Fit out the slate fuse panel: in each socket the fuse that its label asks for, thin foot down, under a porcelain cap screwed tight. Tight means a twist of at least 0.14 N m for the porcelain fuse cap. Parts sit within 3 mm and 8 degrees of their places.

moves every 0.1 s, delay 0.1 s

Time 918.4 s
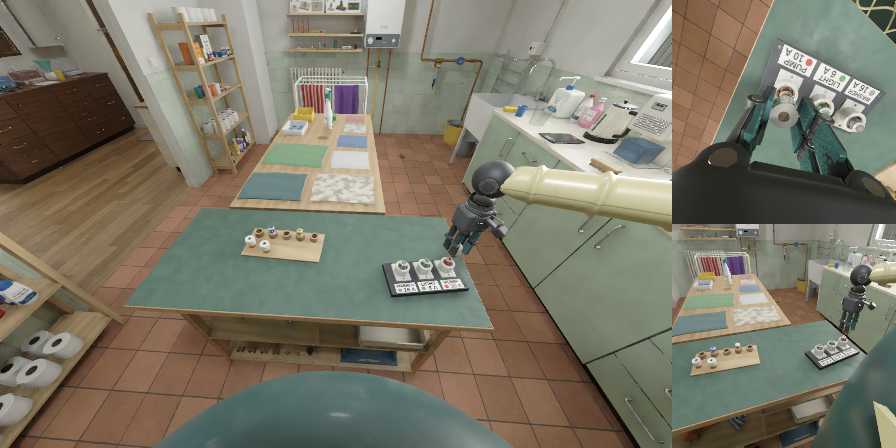C543 R590629361500600500402500480032e671547275

R499500500
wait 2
R499499500
R499501500
R498505500
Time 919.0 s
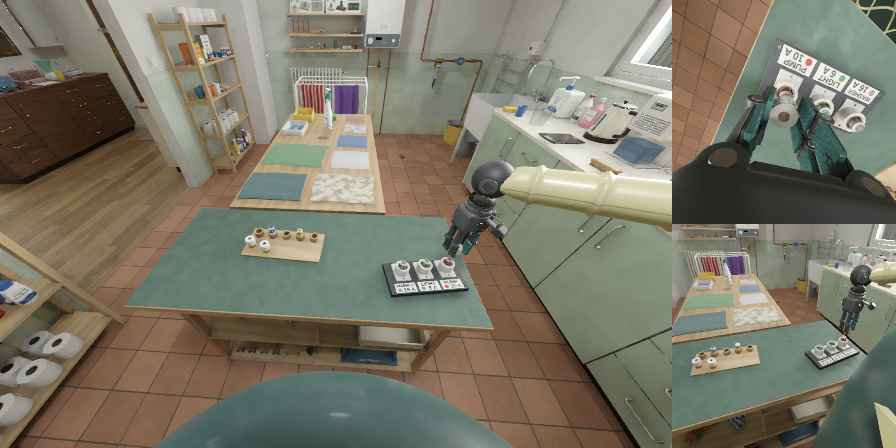C543 R590629361500600500402500480032e671547275

R498508499
R499509499e501506501
R499507499
hold
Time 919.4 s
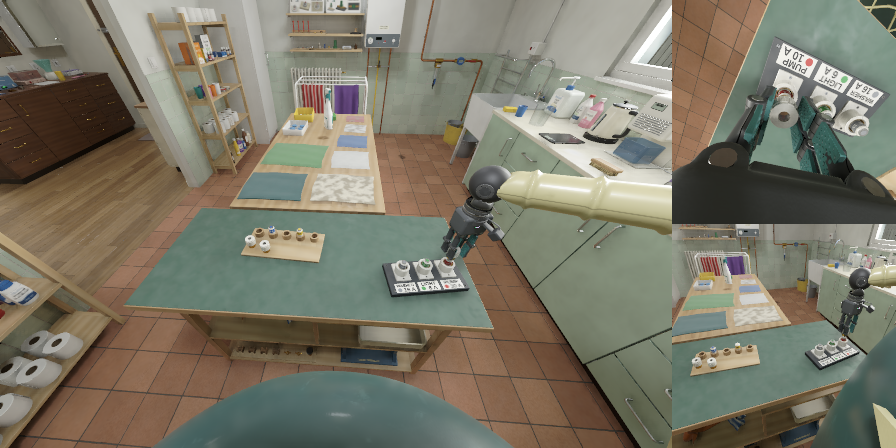C543 R589632361500600500402500480032e671548276

hold
hold
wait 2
R500499499
R500499499
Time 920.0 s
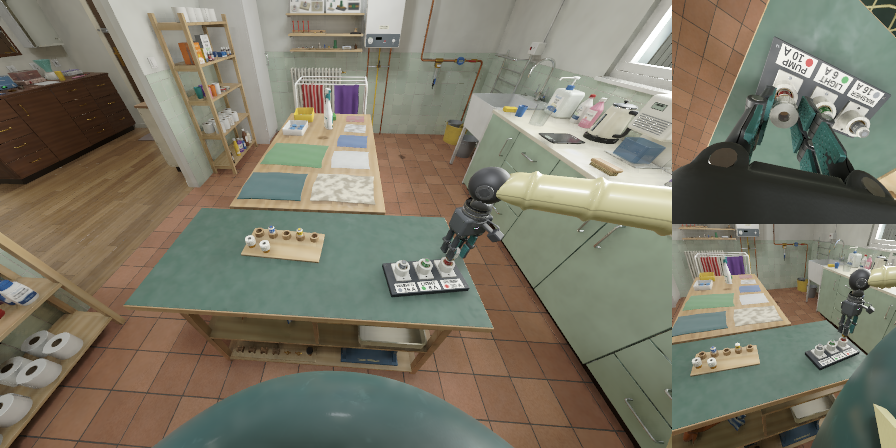C543 R589633361500600500402500480032e671549276

hold
hold
R499502500
R499505500
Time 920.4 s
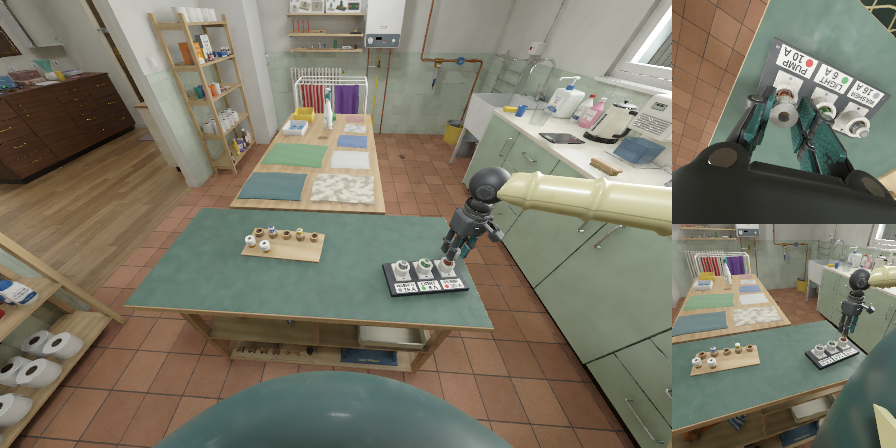C543 R589633360500600500402500480032e671549276

R499507499
R500508499
R500508499
R499508499
